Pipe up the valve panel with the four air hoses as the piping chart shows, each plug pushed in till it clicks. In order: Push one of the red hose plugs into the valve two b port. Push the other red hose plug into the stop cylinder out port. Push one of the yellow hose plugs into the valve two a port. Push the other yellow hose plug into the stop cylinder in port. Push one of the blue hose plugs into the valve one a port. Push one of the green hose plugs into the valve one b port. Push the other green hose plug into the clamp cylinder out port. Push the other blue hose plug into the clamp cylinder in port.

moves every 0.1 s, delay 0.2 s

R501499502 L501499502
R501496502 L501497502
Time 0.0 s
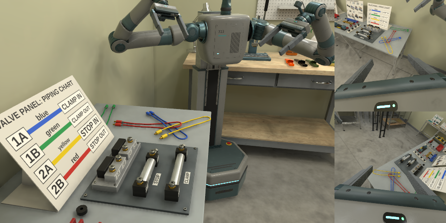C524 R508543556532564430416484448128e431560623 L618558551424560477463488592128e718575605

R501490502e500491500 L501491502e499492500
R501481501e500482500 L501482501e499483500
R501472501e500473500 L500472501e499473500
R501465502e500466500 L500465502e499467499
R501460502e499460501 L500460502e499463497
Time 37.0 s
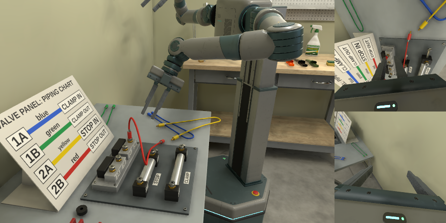C524 R469519682432564464443484580128e532537763 L481603466456587477590544497028e585532443

L509497505519471500500
L509498504519470500500
L508498504518470499500
L508499504518469499500
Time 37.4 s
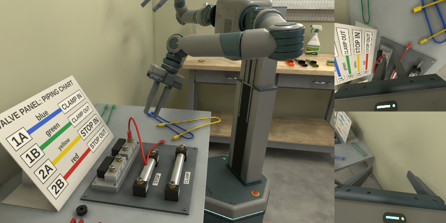C524 R469519682432564464443484580128e532537763 L484602468462591482584542534028e586531443

L508499504517469498500
L507500504517469498500
L507501503516468497500
L507501503516468497500
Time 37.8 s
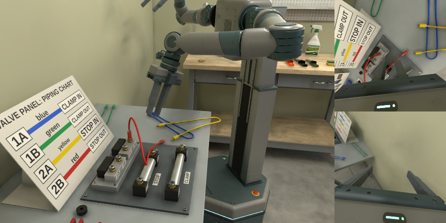C524 R469519682432564464443484580128e532537763 L486602469469594489568531567028e585532443

L507502503515468496500
L507503504515468496500
L507504503514468495500e494499501
L507504503513468494500
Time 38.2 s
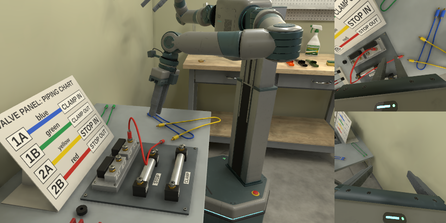C524 R469519682432564464443484580128e532537763 L488603470475597495541515590028e584533444

L506504502512468494500
L506505503512467493500
L506506502511467493500
L506507503511467492500
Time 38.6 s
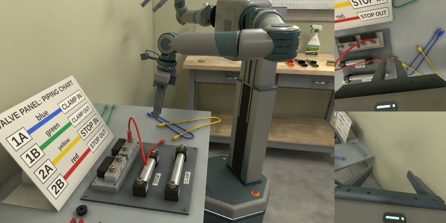C524 R469519682432564464443484580128e532537763 L489604470482598501508500600028e582533444

L505508502510467492500
L505508503510467491500
L505509502509467490500
L505510503508467490500
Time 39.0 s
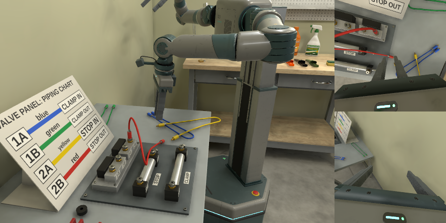C524 R469519682432564464443484580128e532537763 L491607471489599508472490595028e580534445

L505511502507467489500
L505511502507467489500
L505511502507467488500
L504512502506468488500e488503504
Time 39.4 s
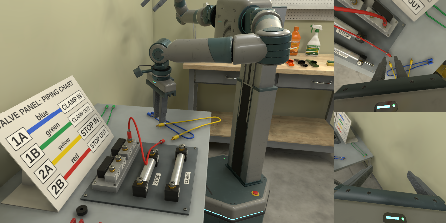C524 R469519682432564464443484580128e532537763 L492611472497599514439487578028e577536445

L504514503505468488500
L505516503504469487500
L504520503503473488500
L504522502503477490500
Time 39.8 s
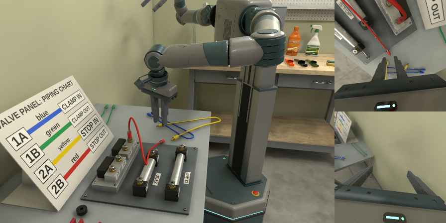C524 R469519682432564464443484580128e532537763 L493615473504598520415493552028e574537447

L503523501501485494500
L503521501
L502515501500497499500
L501508501
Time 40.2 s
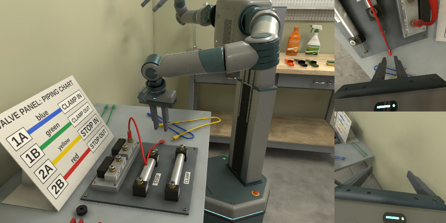C524 R469519682432564464443484580128e532537763 L494622473509597524406500534028e571541448

hold
hold
L501500500
hold
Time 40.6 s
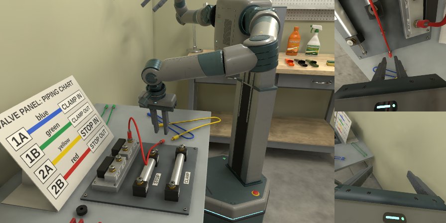C524 R469519682432564464443484580128e532537763 L494624473509597524406500533028e571542448

hold
L501508501500499500500
L502516502501498500500
L502525503
L502527504
L502524504500499500500
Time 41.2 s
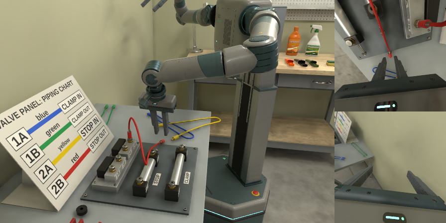C524 R469519682432564464443484580128e532537763 L494627474509597524405500532028e571543448

L502518503
L501510502
L501505501
L501502501
